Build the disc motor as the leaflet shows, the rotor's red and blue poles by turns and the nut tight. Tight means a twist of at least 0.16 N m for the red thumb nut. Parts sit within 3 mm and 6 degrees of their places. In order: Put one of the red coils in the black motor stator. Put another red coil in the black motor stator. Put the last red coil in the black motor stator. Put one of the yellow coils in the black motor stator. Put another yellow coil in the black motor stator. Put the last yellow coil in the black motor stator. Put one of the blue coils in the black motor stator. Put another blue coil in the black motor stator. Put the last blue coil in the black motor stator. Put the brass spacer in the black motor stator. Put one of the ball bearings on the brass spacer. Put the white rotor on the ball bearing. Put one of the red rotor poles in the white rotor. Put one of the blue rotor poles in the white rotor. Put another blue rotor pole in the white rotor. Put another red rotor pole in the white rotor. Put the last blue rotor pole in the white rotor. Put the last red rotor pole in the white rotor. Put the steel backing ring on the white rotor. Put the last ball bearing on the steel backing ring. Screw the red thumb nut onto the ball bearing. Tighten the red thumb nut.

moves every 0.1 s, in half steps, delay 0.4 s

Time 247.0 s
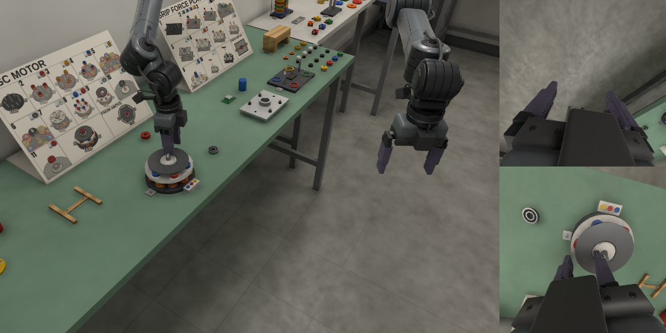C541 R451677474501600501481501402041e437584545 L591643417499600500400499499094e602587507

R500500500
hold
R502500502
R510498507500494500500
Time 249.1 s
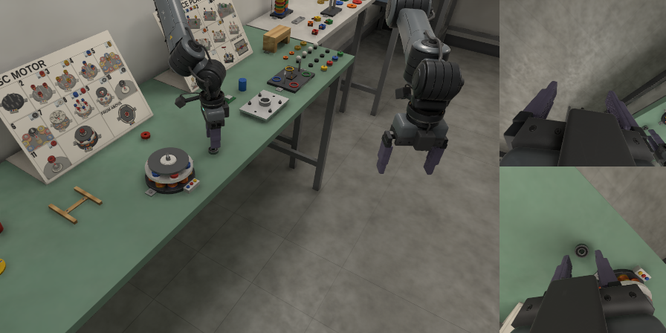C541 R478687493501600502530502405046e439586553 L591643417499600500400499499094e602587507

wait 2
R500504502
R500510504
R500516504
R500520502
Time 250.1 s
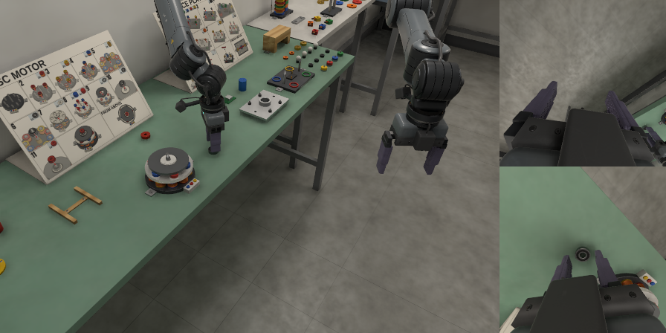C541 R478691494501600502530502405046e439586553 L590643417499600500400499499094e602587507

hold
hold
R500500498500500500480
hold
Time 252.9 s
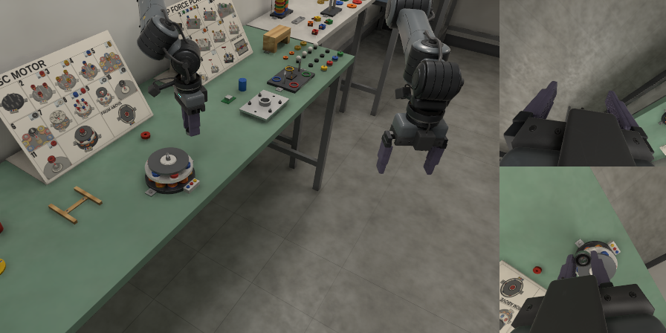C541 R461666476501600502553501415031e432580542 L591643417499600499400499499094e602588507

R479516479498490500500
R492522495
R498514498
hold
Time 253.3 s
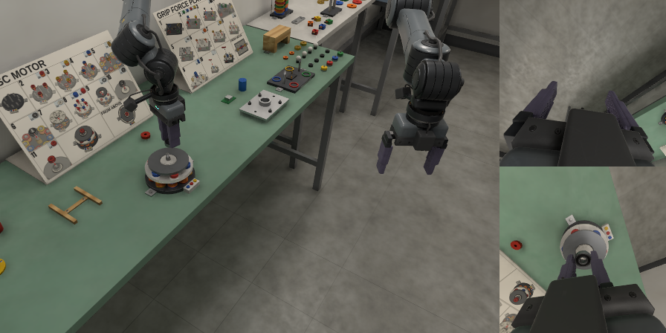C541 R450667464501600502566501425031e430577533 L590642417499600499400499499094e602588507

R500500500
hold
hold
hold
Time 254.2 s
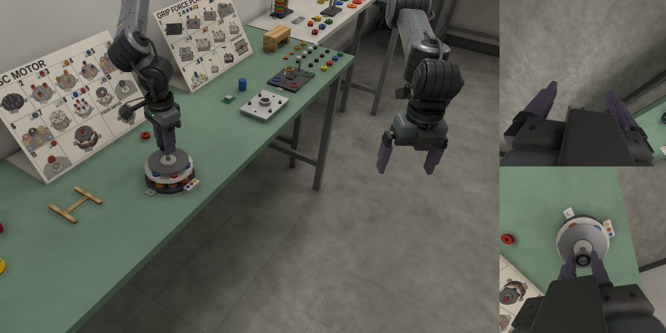C541 R449670464500600502567501426031e431578532 L590643417499600500400499499094e602588507

R500502500
R500500500
hold
hold
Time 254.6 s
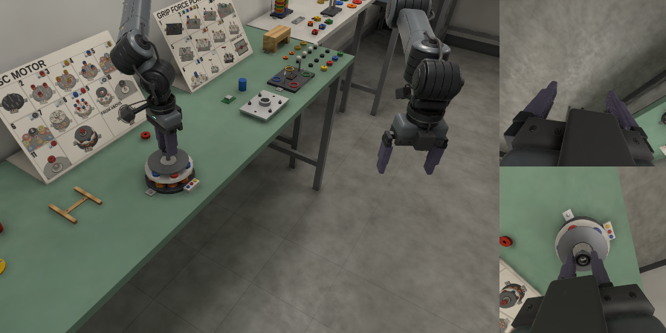C541 R450672464500600502567501426031e431578532 L590643417499600500400499499094e602588507

R498498500
R498498502
R500502502
R500506502
R502508500
R502510500
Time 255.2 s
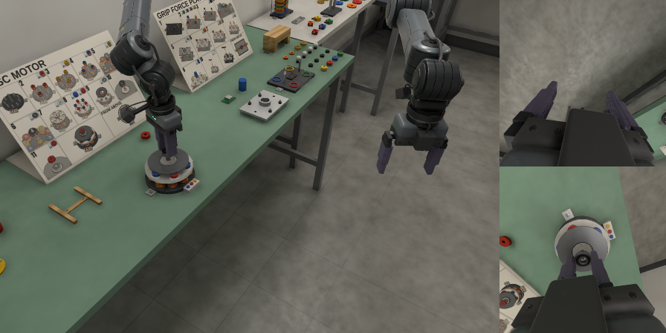C541 R450672464500600502567501426031e431578532 L591643417499600500400499499094e602588507

R502508500
R500504500
R498502500
hold
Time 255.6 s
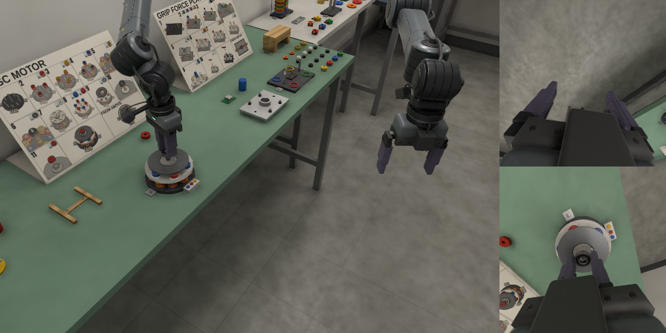C541 R450674464501600502567501426031e432579532 L590643417499600500400499499094e602588507

hold
hold
R498500498
R498504498
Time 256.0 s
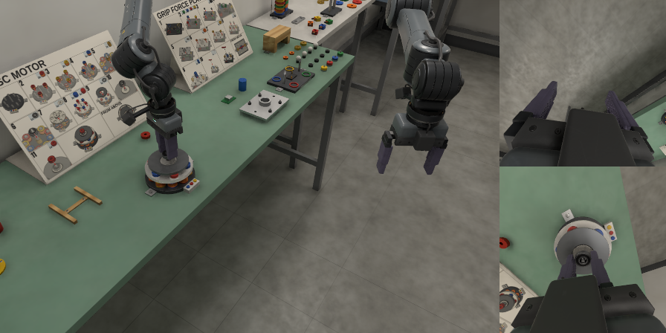C541 R450675464500600502567501426031e432579532 L591643417499600500400499499094e602588507

R500506498
hold
R500504500
R498506500
R500506502
hold
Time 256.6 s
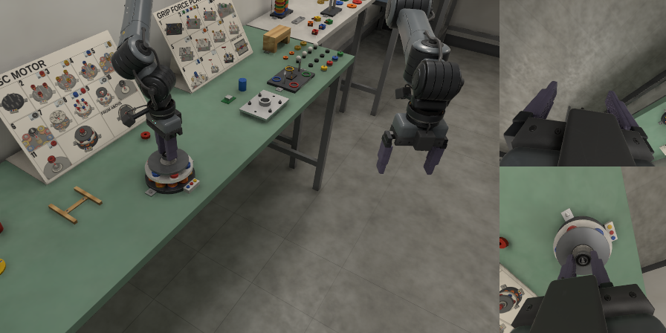C541 R450676464501600502567501426031e432579532 L591643417499600500400499499094e602588507

hold
hold
R500502500
R500504500
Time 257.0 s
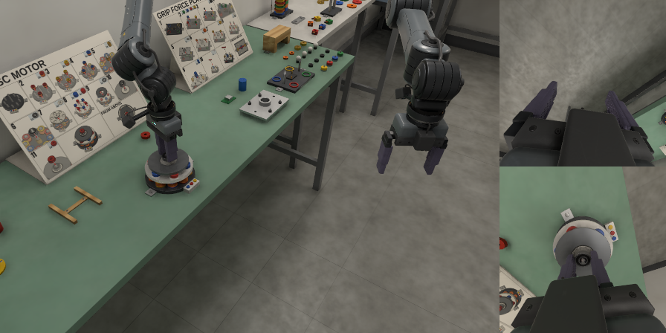C541 R450677464500600502567501426031e432579532 L590643417499600500400499499094e602588507

R500504500
R500504500
R500504500
R500504500
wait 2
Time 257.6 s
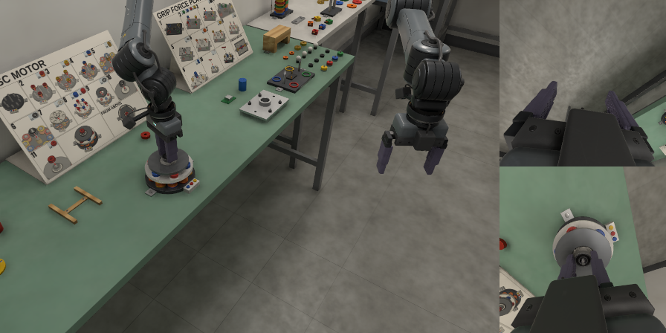C541 R450677464500600502567501426031e433579532 L591643417499600500400499499094e602588507

R500502498500500500500
R502500498500500500514
R502498500500500500508
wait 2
R500500498
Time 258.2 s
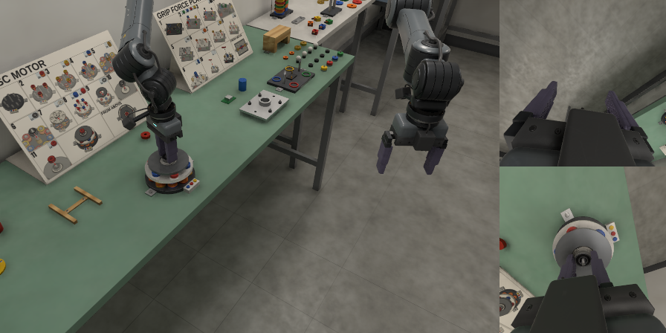C541 R450678464500600502567501426031e433579531 L590643417499600500400499499094e602588507

hold
Re504504504
R500492502
R500484504
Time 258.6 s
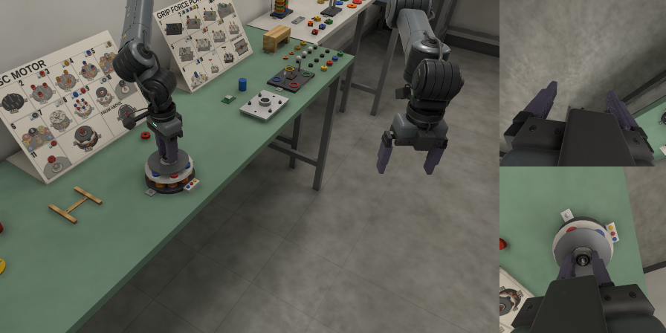C541 R450677464500600502567501426039e433579531 L591642417499600500400499499094e602588507

R498478500
R498476500
R500478500
R498484500
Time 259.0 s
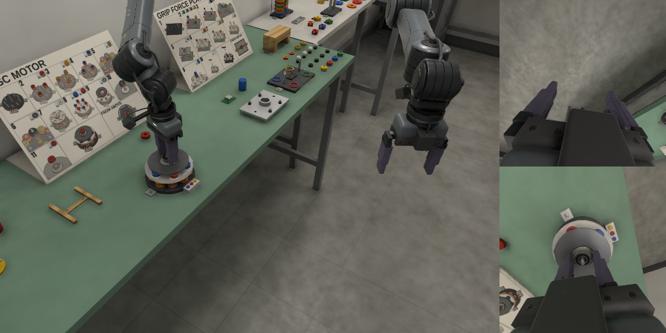C541 R450676464500600502567501426039e433579532 L591643417499600500400499499094e602588507

R500492500
hold
hold
hold
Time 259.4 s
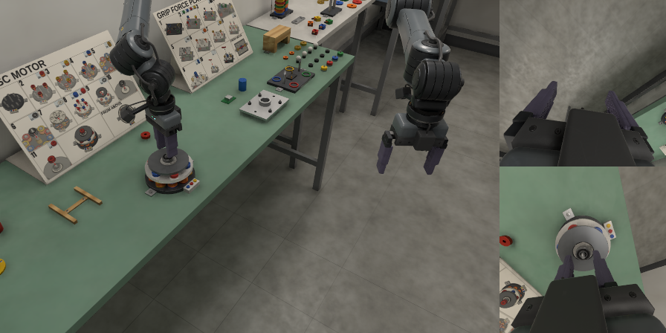C541 R450671464500600502567501426039e431578532 L590643417499600500400499499094e602588507

R495500510500494500500
R485500523500488500505
R476500538500482500500
R469498546500476500500
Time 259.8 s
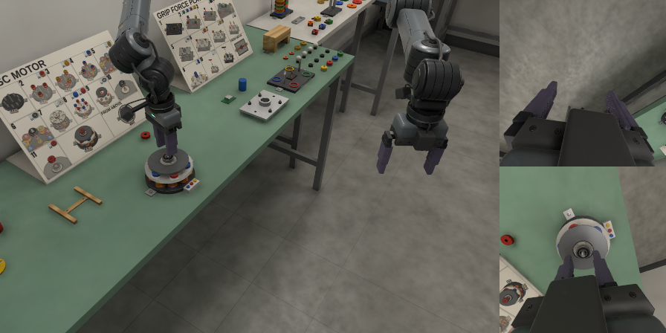C541 R450671464500600502567501426039e431578532 L590643417499600500400499499094e602588507

R465500556500472500500
R466502562500470500500
R468504560500468500500e467466544
R469504556500466500500
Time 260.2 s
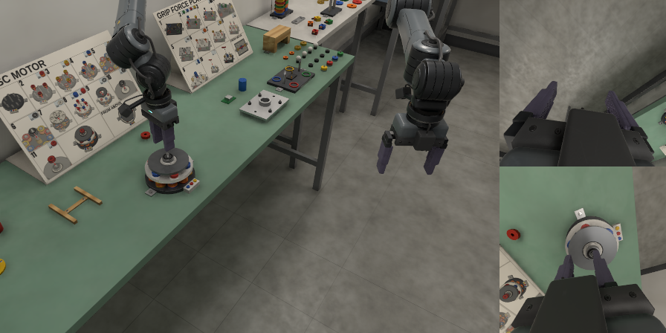C541 R445671471500600502577501436043e426575538 L591642417499600500400499499094e602588507

R469504552500468500500
R469506550500468500500
R469508552500468498500
R467510554500468498500
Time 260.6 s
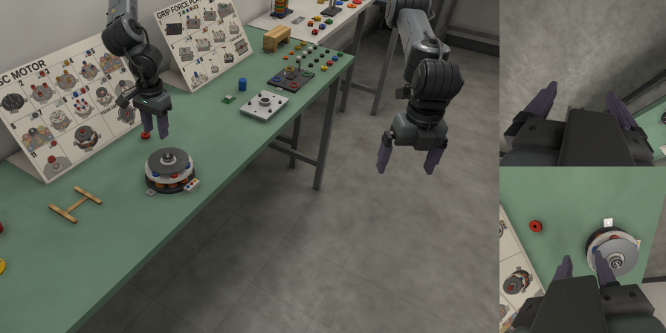C541 R438671485499600502590502457044e418567548 L591642417499600500400499499094e602587507

R467510554500468500500
R469512552500470500500
R469518548500470500500
R471528544500472500500
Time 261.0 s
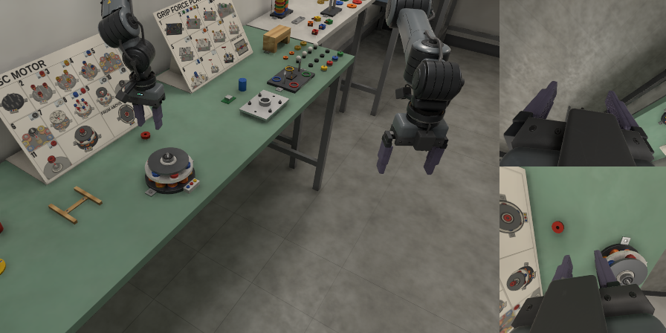C541 R430673496499600502598501480044e412558553 L591643417499600500400499499094e602587507

R482540529500482500500
R493548514500492500500
R500540504
R500528500
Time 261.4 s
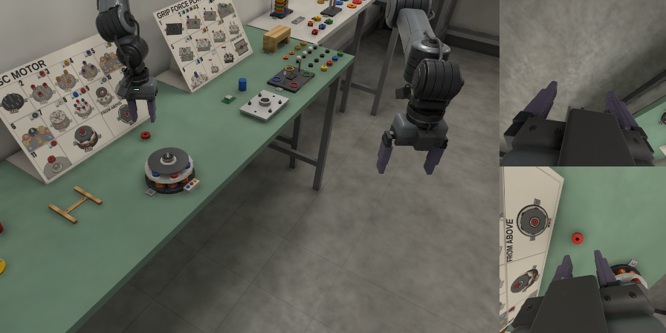C541 R424677507499600501600501504044e409552556 L590643417499600500400499499094e602587507

R500514500
hold
R500500500
hold
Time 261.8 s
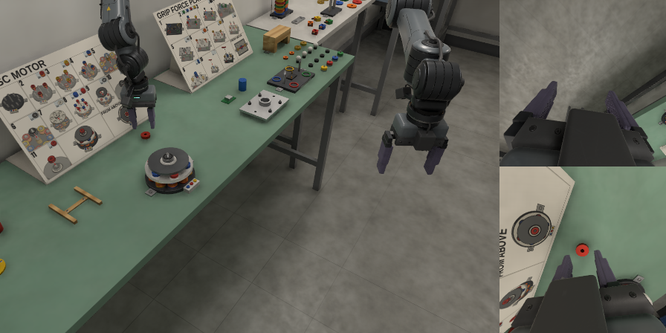C541 R423686509499600502600501507044e412558556 L591642417499600500400499499094e602587507

R500502500
R500506500
R502510502
R500516502
R498522502
R500522500e514522503
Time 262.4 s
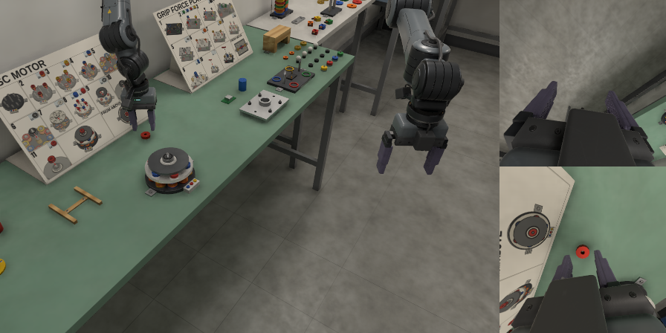C541 R423687509499600501600501507044e413559556 L590643417499600500400499499094e602587507

R502518500
R500514500
R498510498
hold
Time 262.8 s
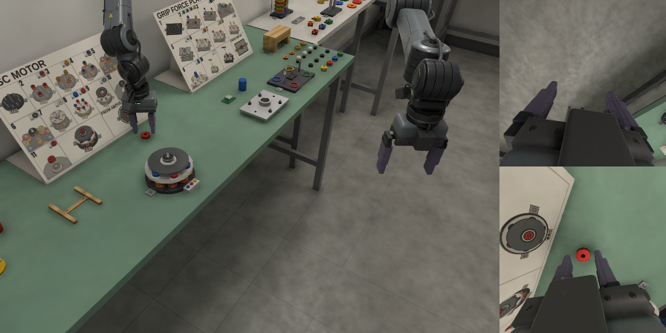C541 R423691509499600501600501507044e415563556 L590643417499600500400499499094e602588507

hold
hold
R500502502
R500502502500500500480
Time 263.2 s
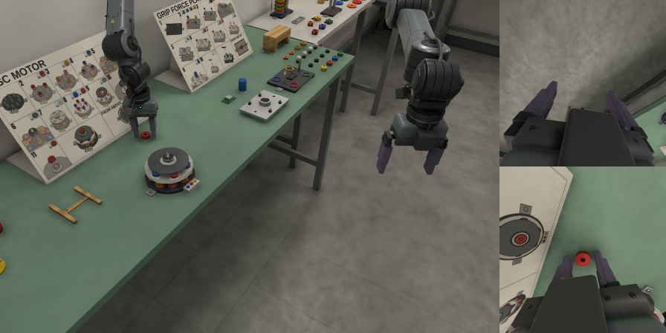C541 R423694509499600501600501507044e417565556 L590642417499600499400499499094e602588507

R500502502
hold
hold
hold
hold
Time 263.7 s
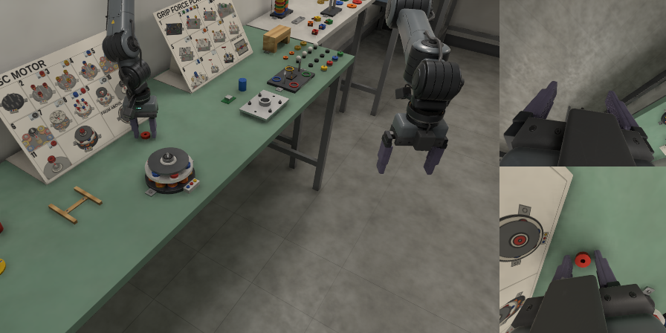C541 R423694509499600501600501507044e417565556 L591643417499600500400499499094e602588507

R500500500500500500494
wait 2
R502484498
R504466494
R507452486500496500500
R516446475500492500500
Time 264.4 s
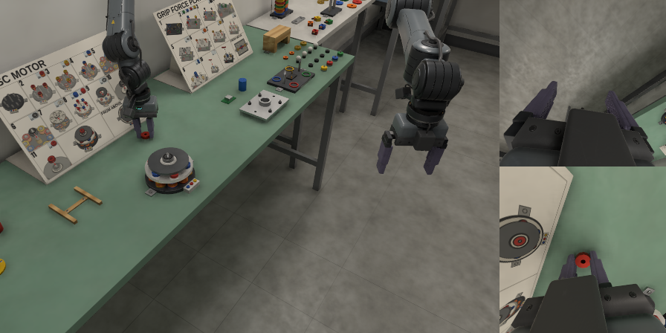C541 R423694510499600501600501507028e417565556 L590643417499600500400499499094e602588507

R527448456500486500500
R536452442500482500500
R538452436500480500500
R534454436500478500500
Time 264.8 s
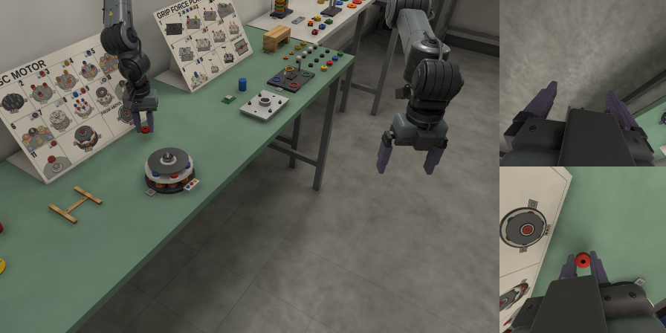C541 R425684506499600501599501510028e412559556 L590643417499600500400499499094e602588507

R530464440502474500500
R529478446502470500500
R525488454500468500500
R520492463500468500500
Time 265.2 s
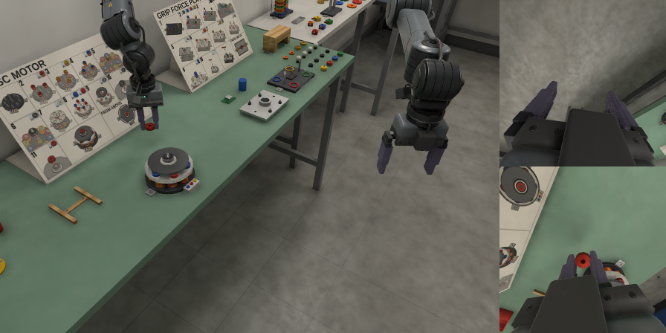C541 R433674493498600500597502525028e412558549 L591643417499600500400499499094e602588507

R520494465500468500500
R522496463500468500500
R522494463500470500500
R524494462500470500500
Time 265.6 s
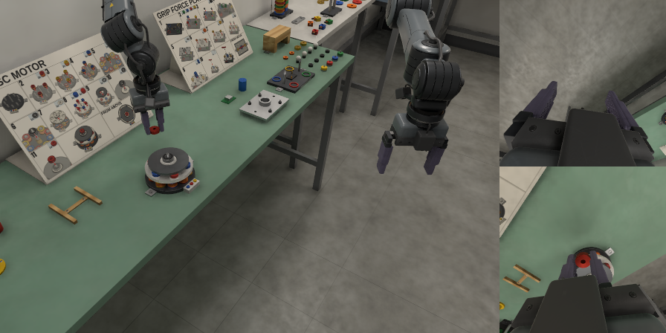C541 R438670482498600501588501548028e414562542 L591643417499600500400499499094e602588507

R522496463500468500500
R524498464500468500500
R522498467500470500500
R518498469500472500500e519512477
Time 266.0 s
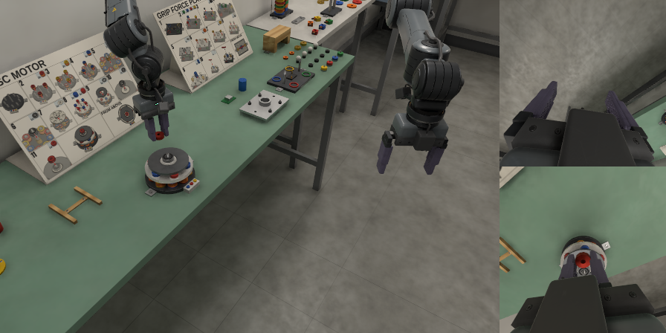C541 R443669474498600500574501568028e418565535 L590643417499600500400499499094e602588507

R512500475500476500500
R511504481500480500500
R507510488500486500500
R506514494
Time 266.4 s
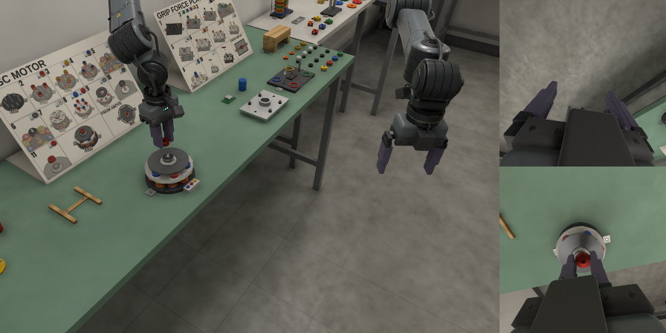C541 R447668466498600500556501583028e422567528 L591642417499600500400499499094e602587507

R502510498500498500500
hold
hold
hold
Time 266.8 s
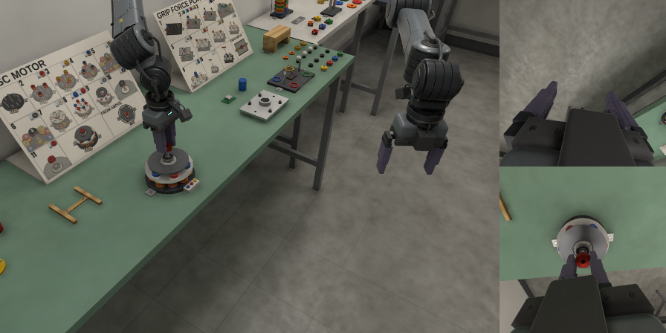C541 R449670463498600500547501588028e424569525 L591643417499600500400499499094e602587507

R498502502
R498504502
R498506502
hold
R498502500
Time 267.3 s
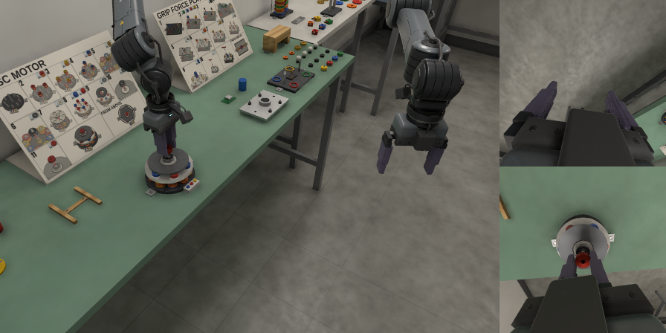C541 R449671463498600500546501589028e424569525 L591643417499600500400499499094e602587507

hold
hold
R500500500
hold
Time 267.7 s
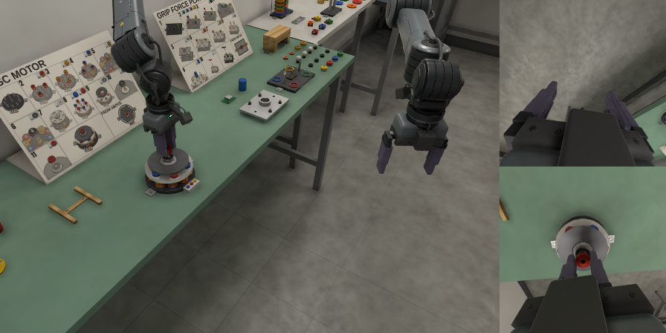C541 R449672463498600500546501589028e424569525 L590643417499600500400499499094e602587507

R502500500
R502502500
hold
R502502498
R502504498
R500504500
hold
R500502500
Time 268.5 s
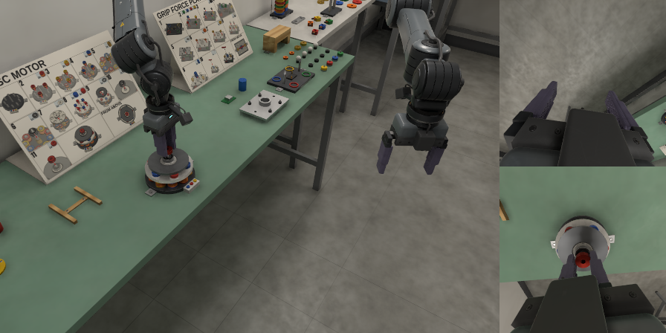C541 R449672463498600500546501589028e425569525 L590643417499600500400499499094e602587507

hold
hold
R502502500
hold
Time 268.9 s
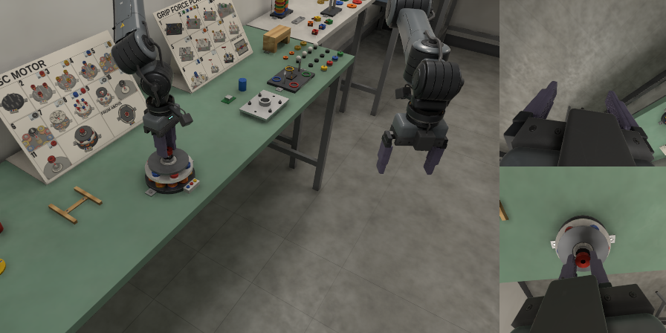C541 R449673463498600500546501589028e425570525 L590643417499600500400499499094e602587507

R502502500
R502502502
hold
hold
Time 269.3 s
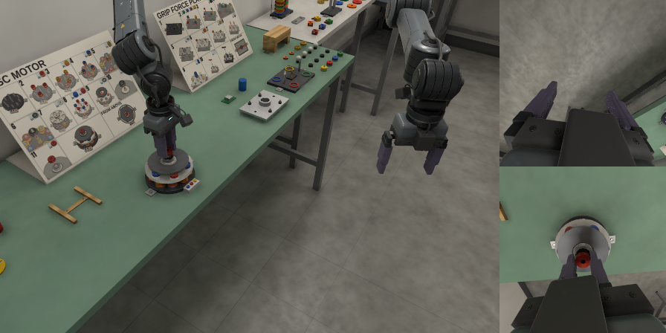C541 R449673463498600500546501589028e425570525 L590643417499600500400499499094e602587507

R500500500500520500500
R500500500500544500500
R500500500500566500500
R500500500500584500500
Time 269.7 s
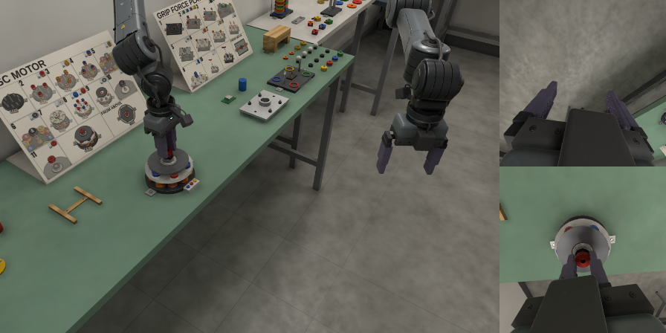C541 R449673463498600500546501589027e425570525 L590642417499600500400499499094e602587507

R500500500500592500500e517524519
R500500502500592500500
R502500502500592500500
R502500502500592500500
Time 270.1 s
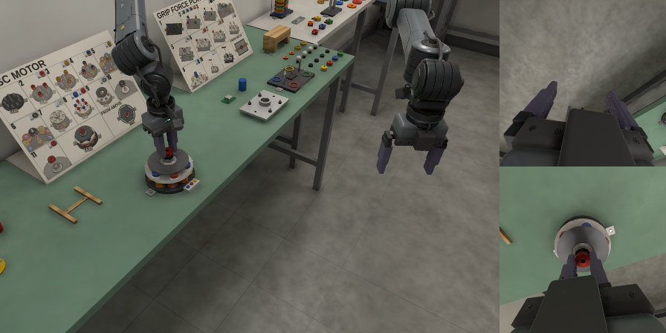C541 R449673463498600501582501557027e427572527 L591643417499600500400499499094e602587507

R502502502500594500500e523524519
R502502502500594500500
R502502502500592500500
R504500502500592500500e531526514
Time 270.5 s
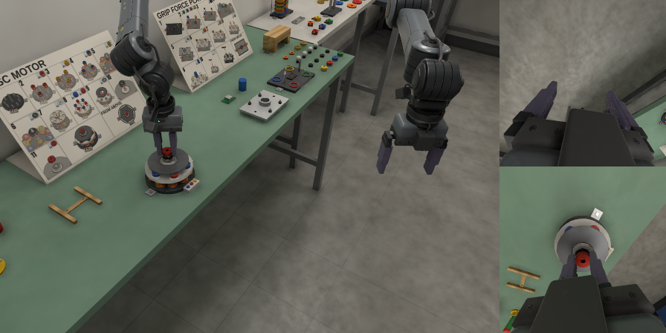C541 R449673464499600501599501489027e431577531 L590642417499600500400499499094e602587507

R502500502502592500500
R502502502500592498500
R502504500500592498500e539528516
R502504500500590500500
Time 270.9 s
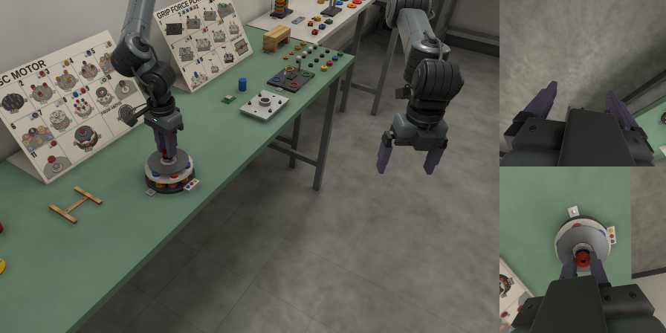C541 R450673464500600501567501426027e436583535 L590642417499600500400499499094e602587507

R502502500502574502500
R502500502502552500500
R502500502500526500500
hold
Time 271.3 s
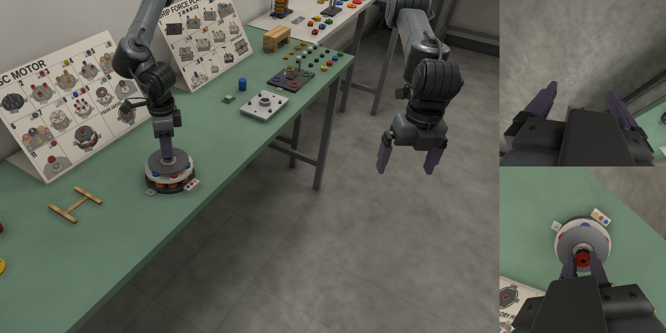C541 R450674464501600501503501400027e445588538 L590643417499600500400499499094e602587507

hold
R502500502500518500500
R502500502500542498500
R502500500500564498500
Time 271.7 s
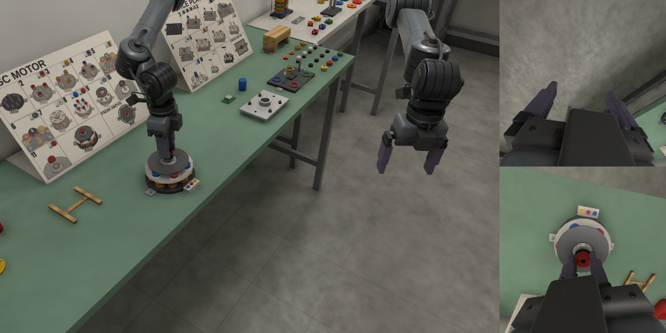C541 R450674464501600501478501402027e448590539 L590642417499600499400499499094e602587507

R502500500500582500500e553522509
R502500500500592500500
R502502500500592500500
R502502500500592500500
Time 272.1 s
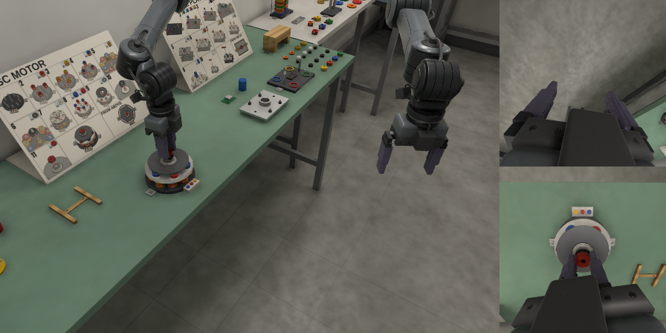C541 R450674463502600500450501413027e452592540 L590642417499600500400499499094e602587507

R500502502500590498500
R500502502500572498500
R500502502500550500500
R500502502500528500500
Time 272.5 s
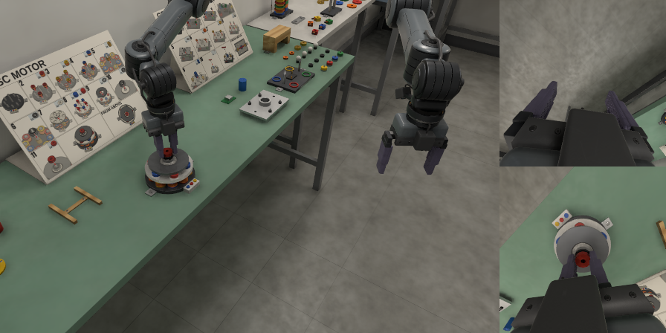C541 R450674463501600499406501467027e464597543 L590642417499600500400499499094e602587507

hold
hold
R502502502500516500500
R502502502500538500500
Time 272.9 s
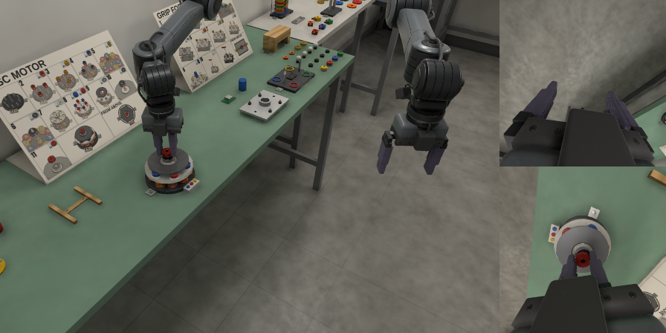C541 R450674463501600498400501508027e470598544 L590642417499600499400499499094e602587507

R502502502502560500500
R502502502502576500500
R502502502500582500500
R502502502500584500500
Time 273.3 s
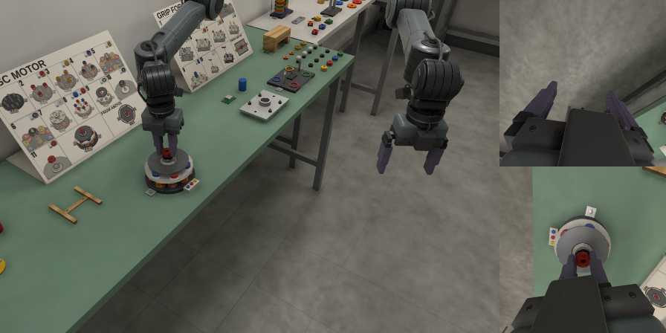C541 R449674463501600498403501523027e472598545 L590642417499600499400499499094e602587507

R502502502500584500500
R500502502500584500500
R502502502500586500500
R502502500500584500500
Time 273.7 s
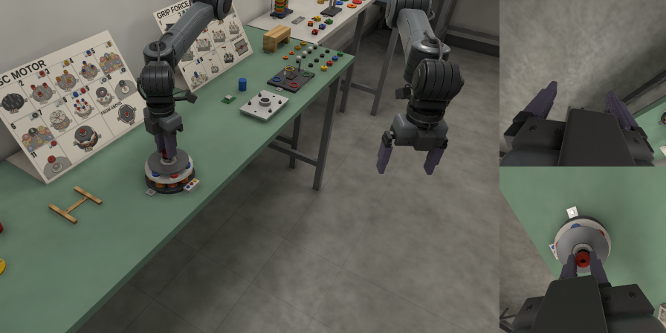C541 R449674463499600498434501575027e478599546 L590642417499600499400499499094e602587507

R502502500500584498500
R502502502500582500500
R502502500500566500500
R502502500500548500500
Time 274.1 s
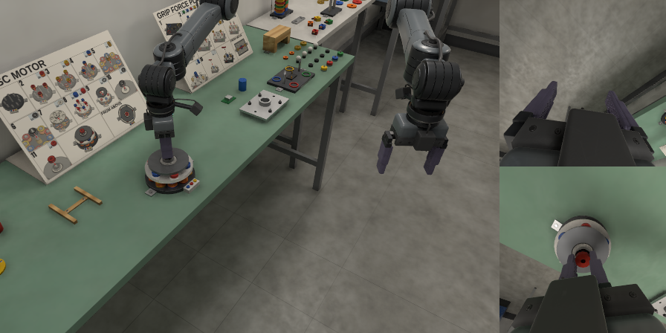C541 R449674463498600499493501600027e482599546 L590642417499600499400499499094e602587507

R502502500500526500500
hold
hold
R502502500500498500514
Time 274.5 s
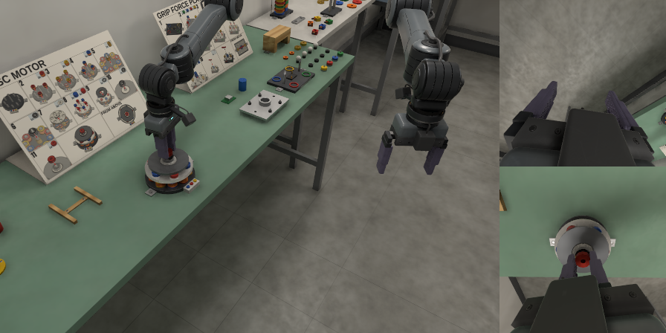C541 R449674463498600500544501590027e485599544 L590642417499600499400499499094e602587507

R502502500500498500511
hold
hold
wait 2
R500498498500496500500
